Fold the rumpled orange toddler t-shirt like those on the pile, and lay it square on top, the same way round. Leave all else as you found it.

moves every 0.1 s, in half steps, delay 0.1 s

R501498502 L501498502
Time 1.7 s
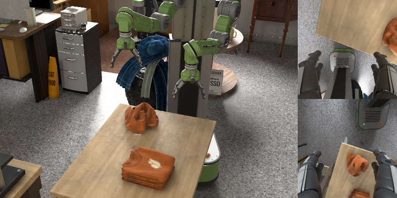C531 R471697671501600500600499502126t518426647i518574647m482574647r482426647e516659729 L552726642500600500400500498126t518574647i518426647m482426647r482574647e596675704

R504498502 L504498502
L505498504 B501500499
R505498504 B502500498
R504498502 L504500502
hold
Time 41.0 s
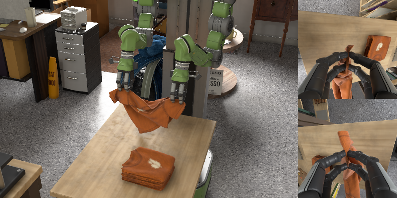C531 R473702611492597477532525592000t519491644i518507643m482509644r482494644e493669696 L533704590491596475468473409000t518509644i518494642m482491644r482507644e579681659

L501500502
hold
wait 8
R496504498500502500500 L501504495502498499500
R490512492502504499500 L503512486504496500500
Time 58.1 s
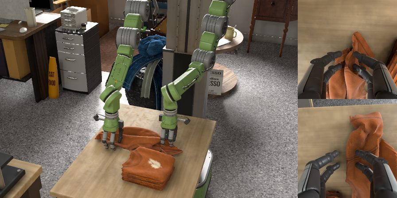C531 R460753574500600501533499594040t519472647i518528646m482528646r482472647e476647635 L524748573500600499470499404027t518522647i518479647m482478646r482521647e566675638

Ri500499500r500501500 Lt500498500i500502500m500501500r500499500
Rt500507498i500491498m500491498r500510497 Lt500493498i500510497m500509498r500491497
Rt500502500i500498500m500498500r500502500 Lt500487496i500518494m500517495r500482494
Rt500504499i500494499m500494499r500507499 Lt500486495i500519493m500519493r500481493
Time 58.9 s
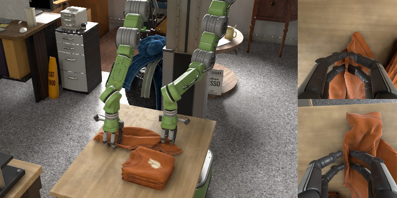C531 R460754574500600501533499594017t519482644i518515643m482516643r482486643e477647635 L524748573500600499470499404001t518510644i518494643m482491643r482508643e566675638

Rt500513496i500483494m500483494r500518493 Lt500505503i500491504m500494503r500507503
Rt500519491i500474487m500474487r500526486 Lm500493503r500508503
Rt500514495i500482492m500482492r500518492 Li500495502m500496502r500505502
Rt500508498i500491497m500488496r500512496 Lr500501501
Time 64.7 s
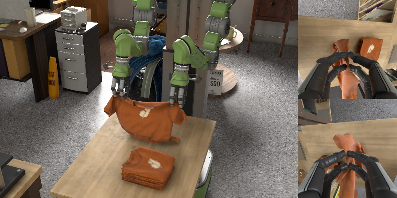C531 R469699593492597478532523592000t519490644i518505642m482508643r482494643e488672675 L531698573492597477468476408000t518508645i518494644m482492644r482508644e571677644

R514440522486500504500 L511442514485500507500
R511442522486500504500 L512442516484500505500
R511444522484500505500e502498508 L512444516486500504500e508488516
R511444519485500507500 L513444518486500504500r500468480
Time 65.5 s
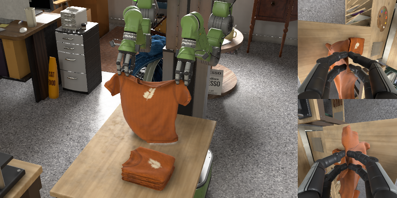C531 R474675600485590458529545585000t519490644i518505642m482508643r482494643e491671683 L536673579485589457471455416000t518507645i518494644m482492644r482508644e574674650

R507466512492500502500 L506464510490500503500
R504482507 L501482506
R501494502
L501500502
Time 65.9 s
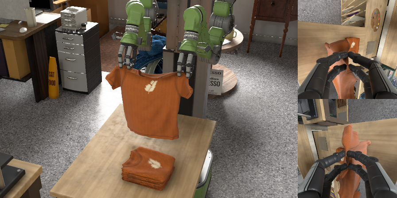C531 R475669602484587454529549582000t519490644i518505643m482508643r482494643e492670684 L537667581483586452472449419000t518507645i518494644m482492644r482509644e575673651

hold
Re502494511 Le515476521
R502498503
hold
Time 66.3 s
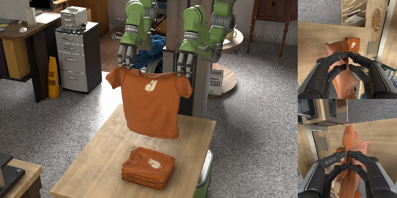C531 R475669602484587454529549582000t519490644i518505642m482508643r482494643e492670684 L537667580484587453471450418000t518507645i518494644m482493644r482509644e576671653

hold
hold
L500498500
hold
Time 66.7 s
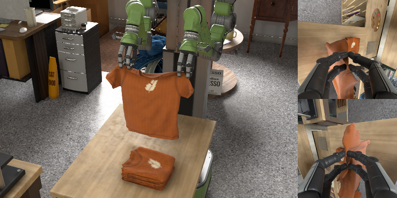C531 R475669602484587454529549582000t519490644i518505642m482508643r482494643e492669685 L537667581484586453472450418000t518507645i518494644m482492644r482509644e577670654

R500498504498500501500
hold
hold
hold
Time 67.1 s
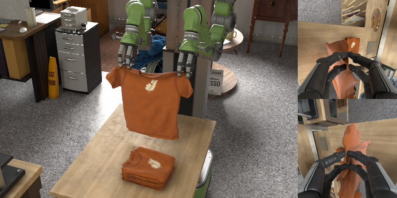C531 R475669602484587453528549582000t519490644i518505642m482508643r482494643e492670685 L538667581484586452472450418000t518507645i518494644m482492644r482509644e577670654

hold
hold
hold
hold
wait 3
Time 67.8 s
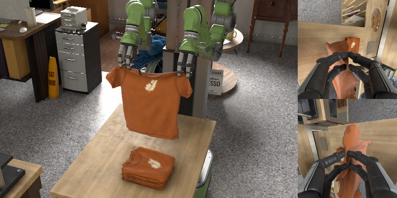C531 R475669602484587453528549582000t519490644i518505642m482508643r482494643e492670685 L537667581484586452472450418000t518507645i518494644m482492644r482509644e577670654

hold
hold
hold
hold
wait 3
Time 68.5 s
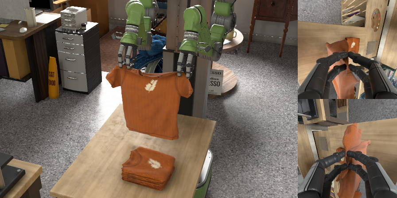C531 R475669602484587453528549582000t519490644i518505642m482508643r482494643e492670685 L537667581484586452472450418000t518507645i518494644m482492644r482509644e577670654

hold
hold
hold
hold
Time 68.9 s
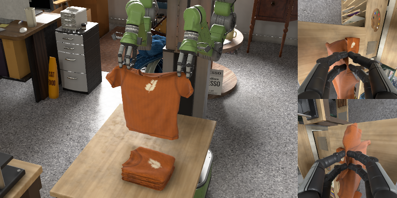C531 R475669602484587453528549582000t519490644i518505642m482508643r482494643e492670685 L537667581484586452472450418000t518507645i518494644m482492644r482509644e577670654

hold
hold
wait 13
B499500500
B492500500
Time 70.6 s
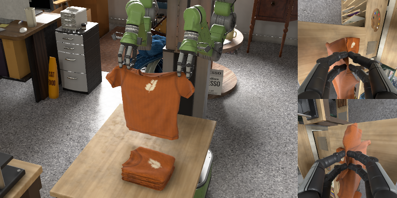C531 R475669602484587453528549582000t519490644i518505642m482508643r482494643e492670685 L537667581484586452472450418000t518507645i518494644m482492644r482509644e577670654

R501498502 B480500500
B467500500
B456500500
Li500527483m500532480 B446500500
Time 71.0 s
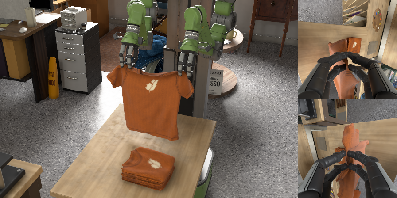C531 R477670607484587454529549582000t519490644i518505642m482508643r482494643e495670692 L539668586484587453471450418000t518505644i518497642m482493644r482508644e579670661

B439500500
Lt500505502i500493504m500495502r500504502 B435500500
Lt500500502i500498503 B434500499
Li500499503m500496502 B435500499
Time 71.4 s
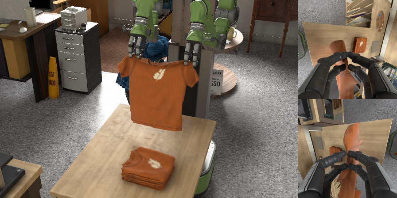C531 R486668633484587453528550582000t519490644i518505642m482508643r482494643e503670715 L548667611483586452472449419000t518507645i518496644m482492645r482509645e587670685

Lt500496500i500502501 B439500500
Lt500495500i500504501m500499501 B445500500
Lt500494499i500505500m500499500 B453500500
Lt500493499i500506499 B463500500
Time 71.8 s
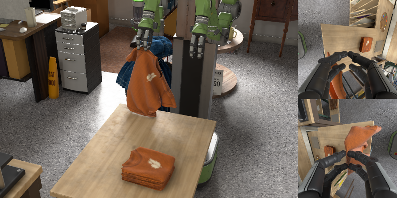C531 R494669657484587453529550582000t519490644i518505642m482508643r482494643e511670739 L557667635483586452471450419000t518507647i518494647m482488647r482512646e596670708

Lt500489494i500516492m500515494r500486495 B475500500
Lt500480488i500529482m500529486r500473486 B489500500
Lt500473481i500539471m500536477r500465477
Li500538472m500531479r500469479
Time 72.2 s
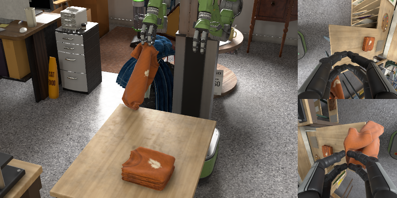C531 R498668669484587453528550582000t519490644i518505642m482508643r482494643e515670750 L561666647483586452472449419000t518505647i518494647m482495644r482506644e599670719

Lt500474483m500530480r500469480
hold
hold
Lr500470480
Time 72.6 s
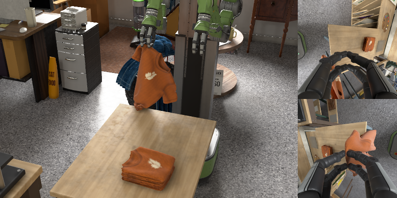C531 R497669666484587454529549582000t519490644i518505642m482508643r482494643e515670750 L560667644484587453471450418000t518504646i518495647m482496644r482505644e599670719

hold
hold
Rm500471482
hold
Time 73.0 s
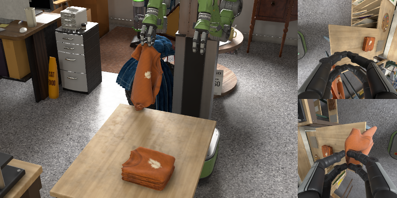C531 R498669668484587453528550582000t519490644i518505642m482508643r482494643e515670750 L560667646483586452471450419000t518504646i518495647m482496644r482506644e599670719

hold
hold
hold
hold
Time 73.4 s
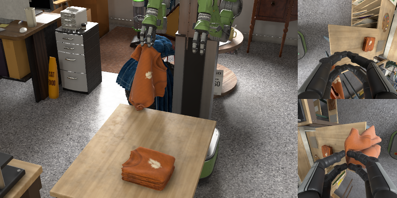C531 R498669667484587453529549582000t519490644i518505642m482508643r482494643e515670750 L560667645483586453471450418000t518504646i518495647m482496644r482506644e599670719

hold
hold
hold
hold
